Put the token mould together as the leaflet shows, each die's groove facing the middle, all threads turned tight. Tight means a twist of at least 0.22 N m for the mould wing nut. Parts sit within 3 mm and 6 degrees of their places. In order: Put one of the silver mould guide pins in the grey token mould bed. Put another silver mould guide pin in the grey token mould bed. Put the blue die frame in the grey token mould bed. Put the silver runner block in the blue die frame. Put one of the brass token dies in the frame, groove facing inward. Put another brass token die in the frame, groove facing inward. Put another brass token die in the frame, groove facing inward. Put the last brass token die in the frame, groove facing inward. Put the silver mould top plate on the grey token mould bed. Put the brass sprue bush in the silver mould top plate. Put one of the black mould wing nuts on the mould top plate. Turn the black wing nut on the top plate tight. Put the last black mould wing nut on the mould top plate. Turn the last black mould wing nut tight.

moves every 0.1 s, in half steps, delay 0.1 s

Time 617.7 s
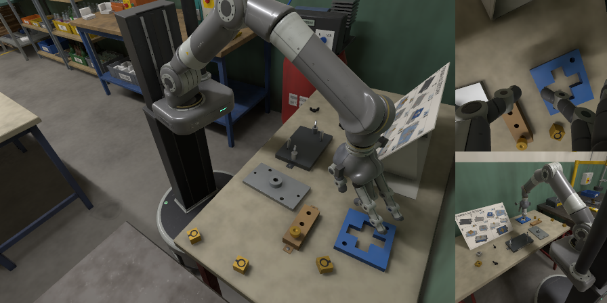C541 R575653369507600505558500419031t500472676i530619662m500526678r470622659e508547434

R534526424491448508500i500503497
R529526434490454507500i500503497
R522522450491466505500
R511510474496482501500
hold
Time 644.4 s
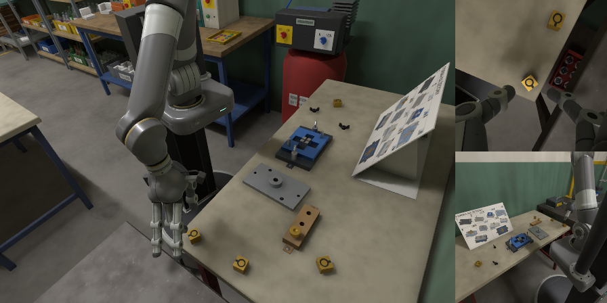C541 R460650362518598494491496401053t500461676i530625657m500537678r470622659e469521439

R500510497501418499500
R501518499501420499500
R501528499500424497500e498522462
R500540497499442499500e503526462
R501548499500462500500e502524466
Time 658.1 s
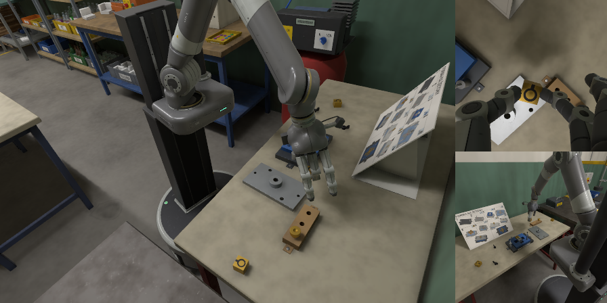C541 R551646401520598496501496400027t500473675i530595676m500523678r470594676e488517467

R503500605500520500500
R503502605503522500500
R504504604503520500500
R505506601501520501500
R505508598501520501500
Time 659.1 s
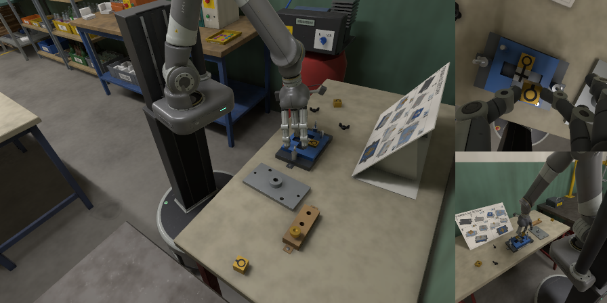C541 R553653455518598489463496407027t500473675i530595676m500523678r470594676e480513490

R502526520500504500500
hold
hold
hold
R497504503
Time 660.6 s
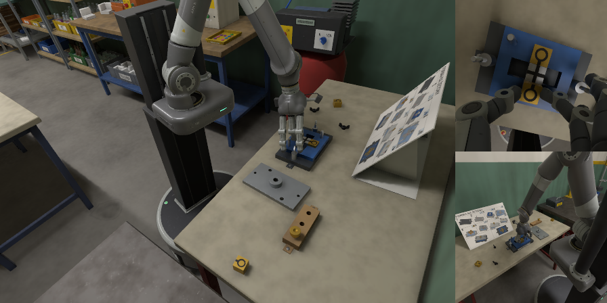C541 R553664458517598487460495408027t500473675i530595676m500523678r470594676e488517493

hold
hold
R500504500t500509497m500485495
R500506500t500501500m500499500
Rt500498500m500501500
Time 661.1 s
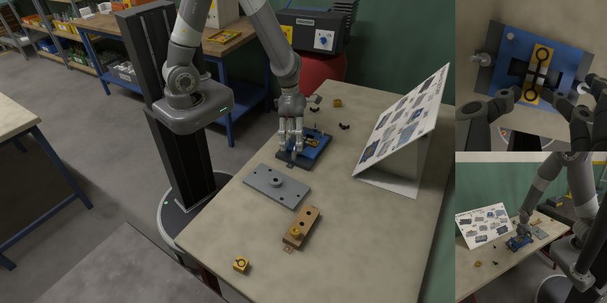C541 R553664458517598488460496408029t500473675i530595676m500525678r470594676e488517493

R499502499499500501500t500497500m500501499
R500480500t500495500m500502499
R505456506t500495501i500502499m500503500r500502499
R521446527497498497500i500511495m500504500r500511494
R540450547497494494500i500516491m500503500r500520489
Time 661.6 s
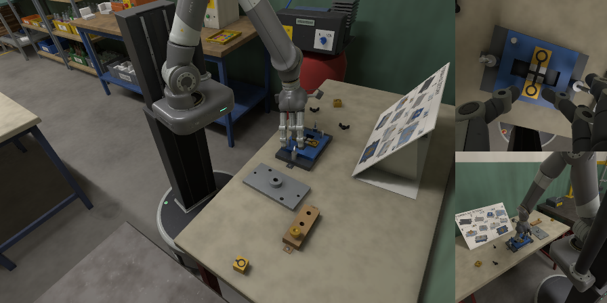C541 R555656461518597487461495408037t500468675i530599674m500529678r470597675e482514495

R556468565496492493500i500516490m500502500r500520488
R564484574496492490500i500515490r500514491
R567494577496492490500i500511492r500511492
R565498576498492489500i500508494r500508494
R565500576496492487500i500506495r500505495
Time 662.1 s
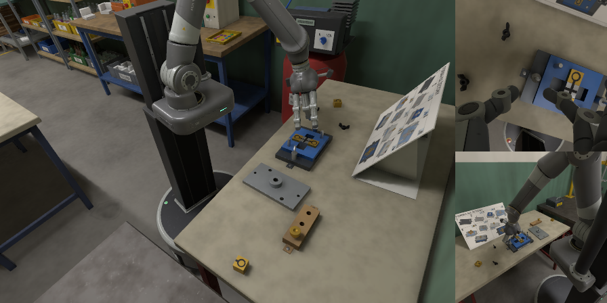C541 R572651480528595485467495406040t500468675i530620661m500530678r470622659e483517504

R565500576498492489500i500505496r500502498
R565502576498492489500
R564504571498494489500
R560508570499494487500
R557510570499492487500
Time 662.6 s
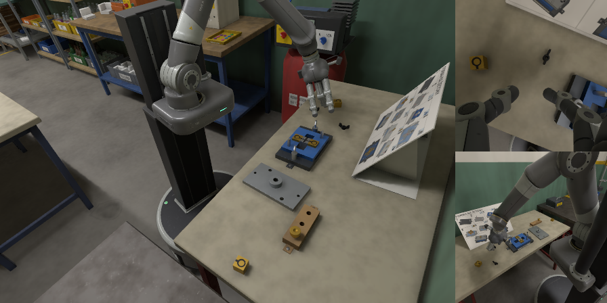C541 R590652501538591485473496404040t500468675i530625657m500530678r470624657e490524518

R557514567499492490500
R556518565499492490500
R554522559499494490500
R548524556499494490500
R541524549499494490500
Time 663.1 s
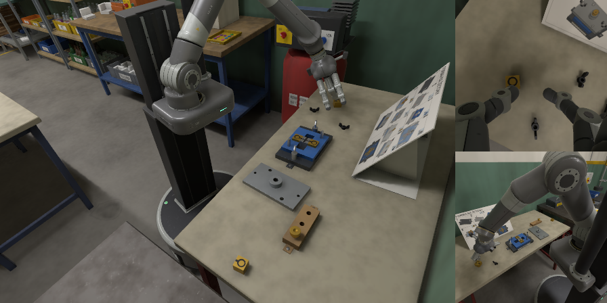C541 R607658520547587487479496402040t500468675i530625657m500530678r470624657e497534529

R535524539499496493500
R519514521
R505504506500498497500
hold
hold
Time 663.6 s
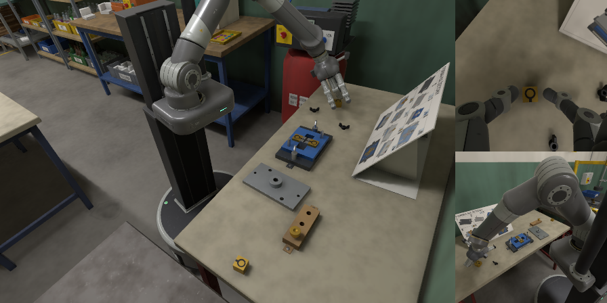C541 R611661524550586487481496402040t500468675i530625657m500530678r470624657e499539533

R500516497t500497500m500503500
R499534496503500500500
R499538499m500502500
R500530497
R499524501
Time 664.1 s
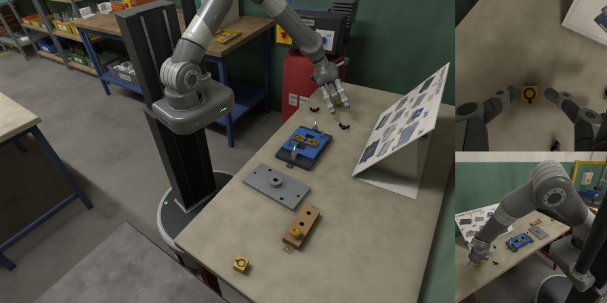C541 R611668524550586488481497402045t500465675i530625657m500533678r470624657e503542533

R500518500
R499508499
R499502499
hold
hold
Rt500504500m500495500
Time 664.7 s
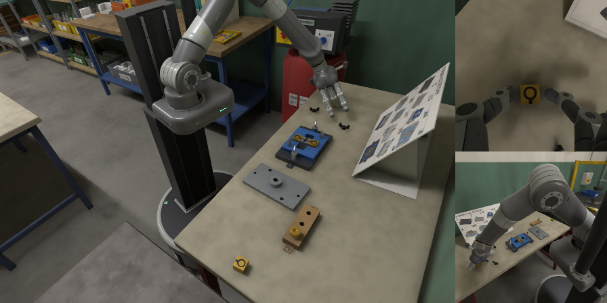C541 R610671524550586488481497402045t500465675i530625657m500533678r470624657e504543533

R500502500
Rt500504500
Rt500504500m500495500
Rt500504500
R499500499t500504500m500496500
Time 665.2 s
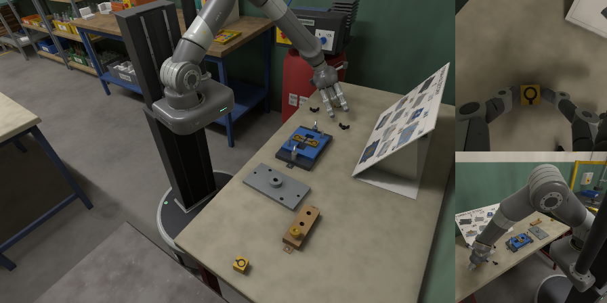C541 R611671524550586488481497402033t500470675i530625657m500526678r470624657e504544534

Rt500504500m500495500
Rt500499500
Rt500503499i500499501m500495498
R500496500t500510497i500494505m500484494r500494505
R500472500t500518494i500493506m500475489r500493506
R499442499500498500500t500519493i500492506m500474489r500492506
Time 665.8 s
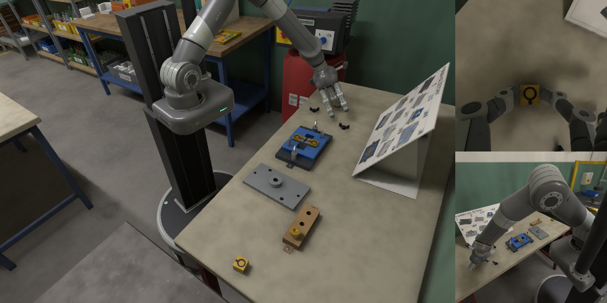C541 R611669524550586488481497402027t500472675i530620660m500522677r470620661e503542533

R495414494t500519493i500492506m500473489r500492506
R488400487500494500500i500492506r500492506
R474408465500484500500i500492505r500492505
R459428440500474500500i500492505r500492505
R455454433500470500500i500492505r500492505
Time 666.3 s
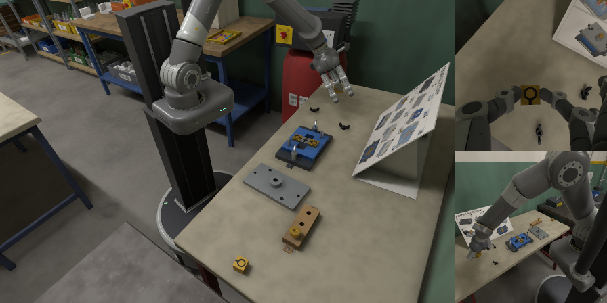C541 R605646516551586494493497400026t500473675i530608669m500522677r470608669e492525518

R458474438499472501500i500492505r500492505e475454404
R460486444499474501500i500492505r500492505e478466415
R463490450501476501500i500492504r500494503e480474421
R464492451501480501500e481480431
R468494453500480500500e482484438
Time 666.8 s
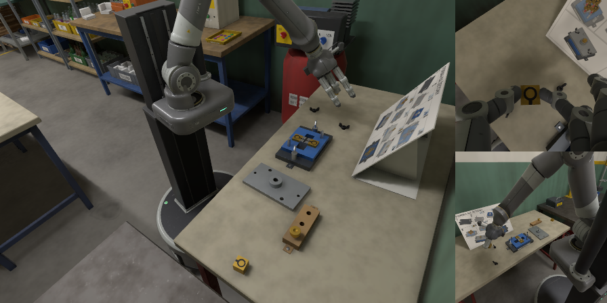C541 R594642501551586506517497401026t500473675i530597676m500522677r470597675e486516494

R470496455500480500500i500498501r500497501e483488442
R468496453501478501500e482490447
R464498451501476501500e480492454
R463500450500476500500e481494464
R463500447500476500500e482496465
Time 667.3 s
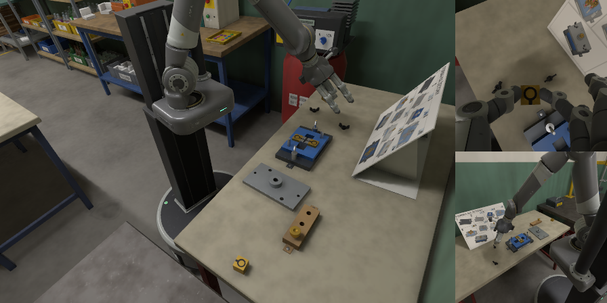C541 R585642488549586517537497407026t500473675i530595676m500522677r470595676e480513481

R457502437499472501500
R450506427500466500500
R446512422500464500500
R445520421500464500500
R450534427499466501500
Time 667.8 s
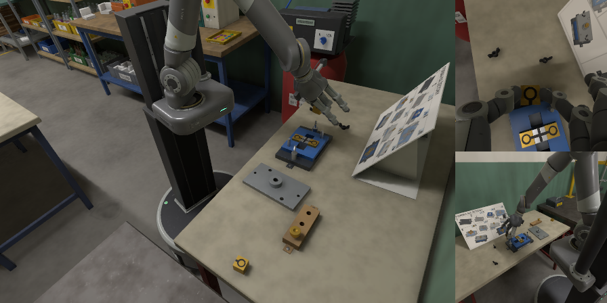C541 R570645467541585532566497425026t500473675i530595676m500522677r470595676e478513470

R457546434500470503500
R471554456500480503500
R484556479500490500500
R495536494
R497512497
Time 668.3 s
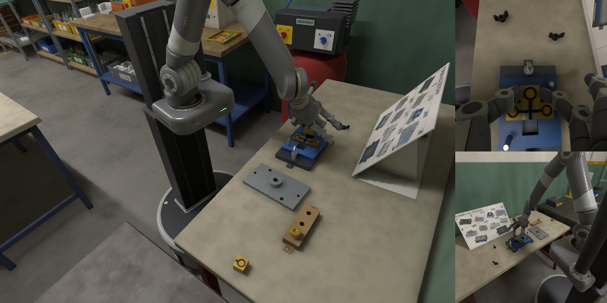C541 R564657459536585537575497434026t500473675i530595676m500522677r470595676e486519459

R499500499499500501500
hold
R500498500
R500498500
R501502501
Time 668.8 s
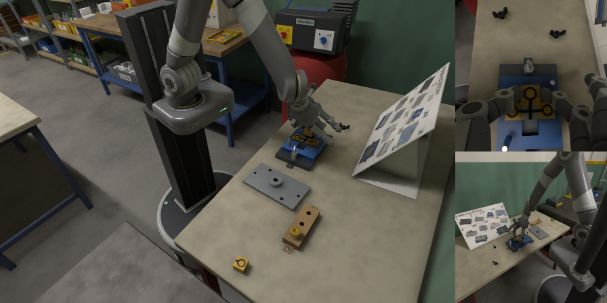C541 R564657459535586537575497434026t500473675i530595676m500522677r470595676e486519459

R503508503500500503500
R501512501
R500512500
R499510499
R499508499
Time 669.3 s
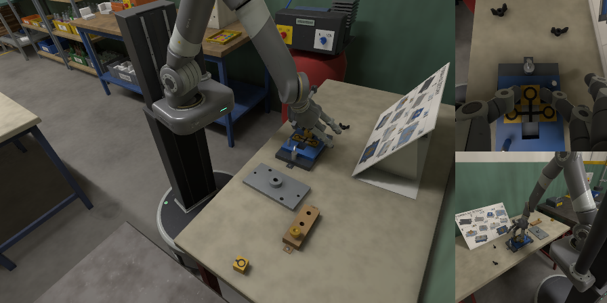C541 R564661459534586537575498434026t500473675i530595676m500522677r470595676e489520458

R499510499
R499512499
R500512500
R500510500
R500506500
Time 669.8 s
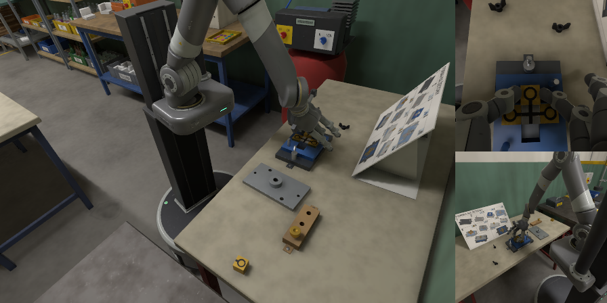C541 R564664459534586537575498434026t500473675i530595676m500522677r470595676e491522456

hold
hold
R500502500t500510497m500485495
R500504500t500501500m500498500
Rt500499500m500501500
R500500500t500497500m500502499
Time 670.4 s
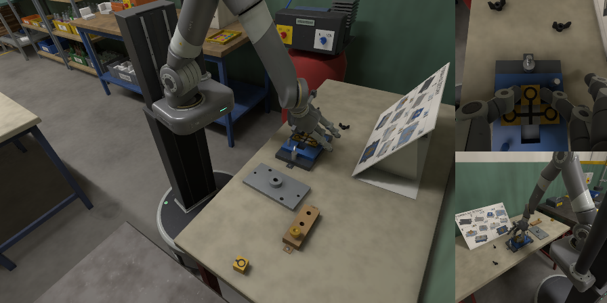C541 R564664459534586537575498434028t500473675i530595676m500524678r470595676e491522456

R497478497t500495500m500502499
R492456488499496501500t500495500m500503500
R475452458497482503500t500497500i500512493m500505500r500512494
R459462424493470504500i500519490m500505501r500517491
R451470410491466505500t500499501i500520488r500520488
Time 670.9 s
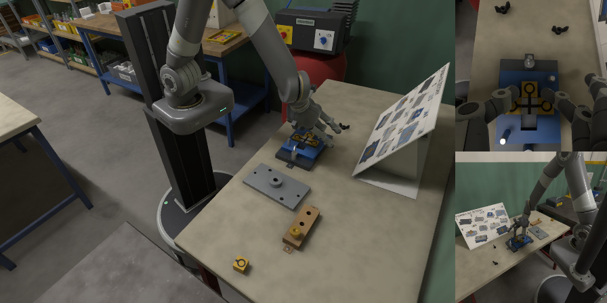C541 R559655450528588538583498444038t500468675i530605671m500529678r470604672e485519457

R448470409491464505500i500516489r500516489
R448476407490462507500i500506495m500501500r500513490
R448482404490462507500i500506495e504508478
R448486407491462505500i500506495r500505496
R447490408490462504500i500506495
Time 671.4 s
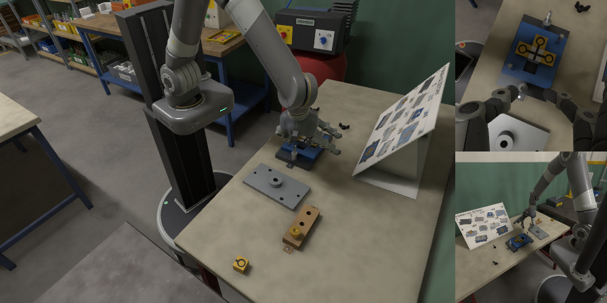C541 R546649427513592537596497473041t500467676i530620661m500531678r470623659e483520451

R446494404490462504500r500501499
R447494405491464502500
R447496408490464501500
R447498408489462499500r500503498
R445500409490462501500
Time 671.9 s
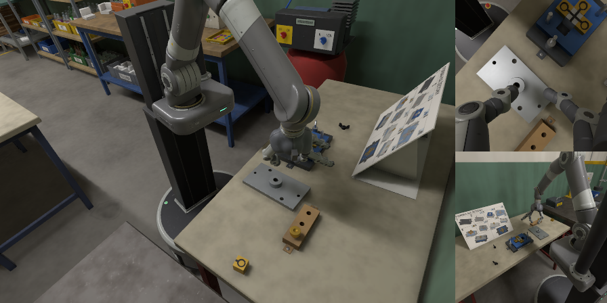C541 R531647401500595531600497508041t500467676i530624657m500531678r470622659e482523442

R448502409492464500500r500502498
R449504411490466498500
R449506414490466498500
R449510417492466497500
R452512417492466497500
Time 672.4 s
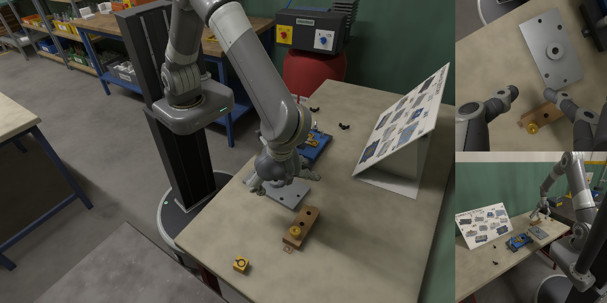C541 R517648377493597522591497542041t500467676i530624657m500531678r470625657e479528432

R453514418492468497500e493520468
R455516423493470495500e492520467
R454520425493470495500e486522464
R456522427493470495500
R460526428493472495500
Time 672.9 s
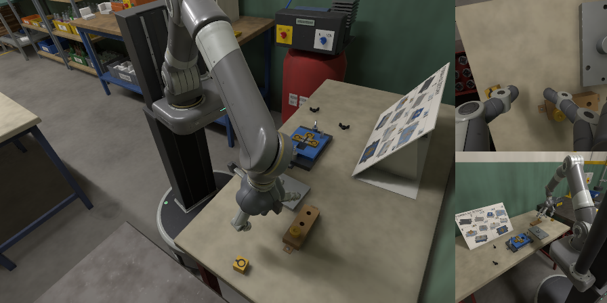C541 R504653354492599514573496568041t500467676i530624657m500531678r470625657e476535422

R460528431493474495500
R465526440496476496500
R470522452496480496500
R483514472497488497500
hold
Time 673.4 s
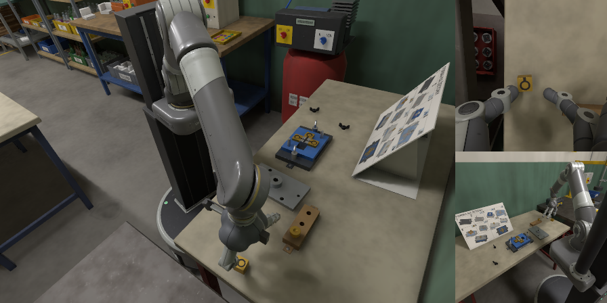C541 R494660338493599509556496583041t500467676i530624657m500531678r470625657e471542413

hold
hold
R501518501499502501500t500498500m500502500
R503536500
R503540500
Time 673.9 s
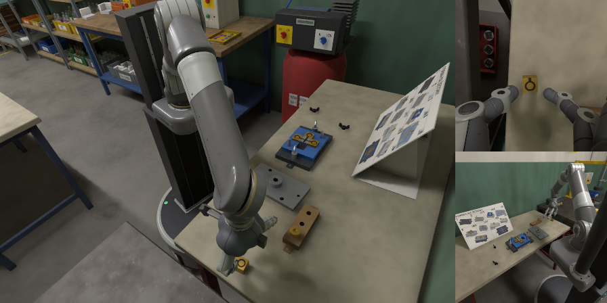C541 R494663338493599508556497583042t500466676i530624657m500532678r470625657e472543412

R500532500
R499526501
R500520500
R500510500
hold
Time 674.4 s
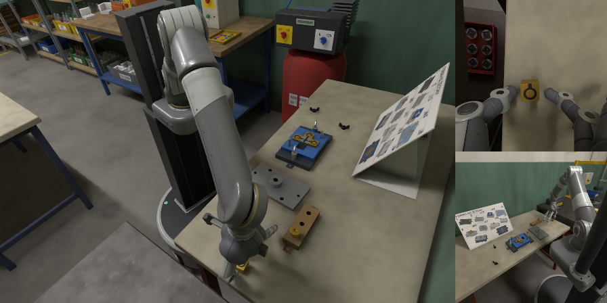C541 R494671338493599508556497583045t500465676i530624657m500533678r470625657e473546409

hold
hold
R500502500t500505500m500495500
R500504500
Rt500505500m500495500
Rt500505500m500495500
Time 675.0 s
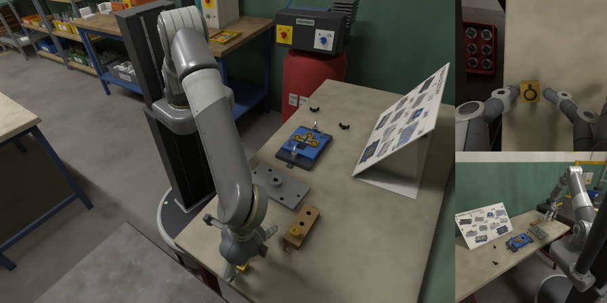C541 R494671338493599508556497583037t500469676i530624657m500529678r470625657e473546409

Rt500505500m500495500
Rt500502500m500495500
Rt500499500m500495500
Rt500507498i500499501m500490497r500497502
Rt500515495i500495504m500480492r500493506
R500496500t500522492i500491507m500473487r500493506
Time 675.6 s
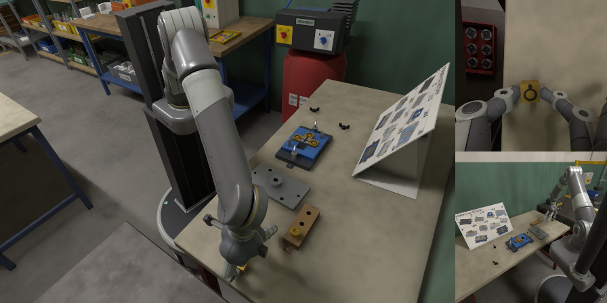C541 R494671338493599508556497583028t500472676i530624658m500523678r470623658e473546409

R501472501i500492506m500473488r500492506
R504444504i500492506m500472488r500492506
R505416509500504500500i500492505r500492506
R509404519500508500500i500492505r500492505
R522414542500518500500i500492505r500492505
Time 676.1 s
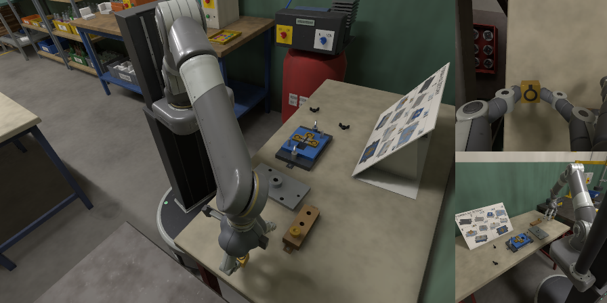C541 R495657339493599508558497581026t500473676i530610668m500522678r470611668e471538416

R535434566501528501500i500492505r500492505
R545456580501536501500i500492505r500492505
R549470588501540501500i500492504r500493504
R550480592503540500500
R550486592501540499500e514468560
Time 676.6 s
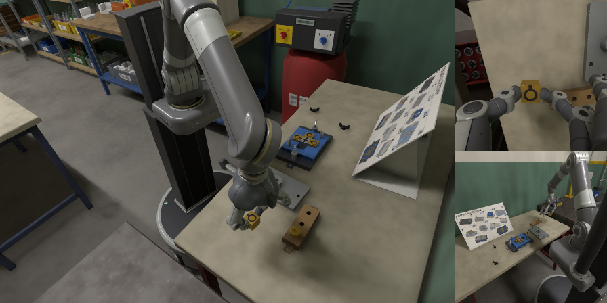C541 R506643359496599509580498560026t500473676i530599675m500522678r470599675e474526433

R550490592500542500500i500497501r500498501
R552492593500542500500
R550494592503540500500
R550496592503540500500
R550496592501542499500
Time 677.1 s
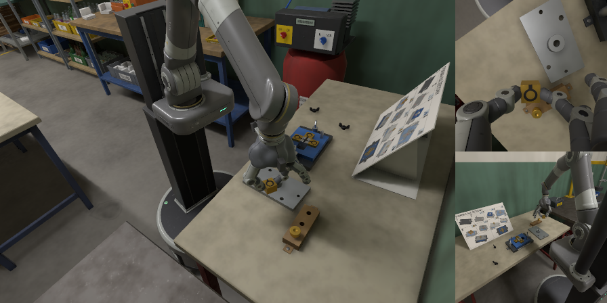C541 R520642385500599511597498524026t500473676i530595676m500522678r470597676e475518449

R550498592501540499500
R550500592501540499500
R549502590500540500500
R548502589500540500500
R546504587501538499500
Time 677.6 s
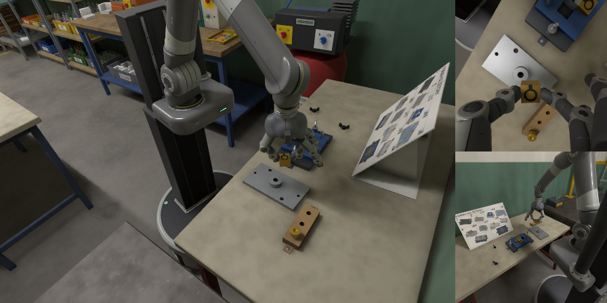C541 R535642410504599509599497485026t500473676i530595676m500522678r470597676e475514461

R548508586501538499500
R548510583501538499500
R545514583501536499500
R543520580501534499500
R539530573501532499500
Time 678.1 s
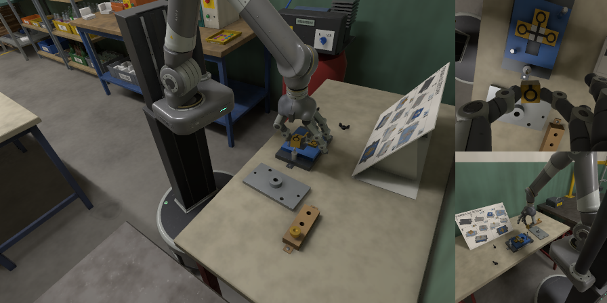C541 R548645434508599508587497451026t500473676i530595676m500522678r470597676e477514468

R536538564500530500500
R525546545500520500500
R511548525501510499500
R504530507501504499500
R500508500
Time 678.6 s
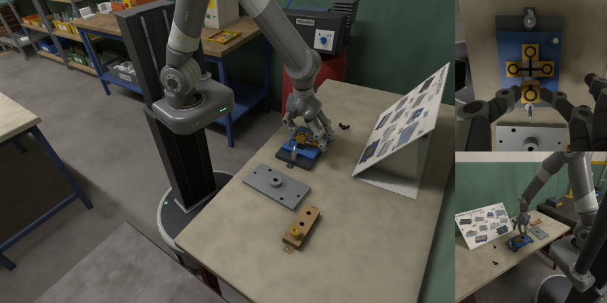C541 R555657447509599506576498435026t500473676i530595676m500522678r470597676e486517469

hold
hold
R499504496
R497508494500502500500
R497510497
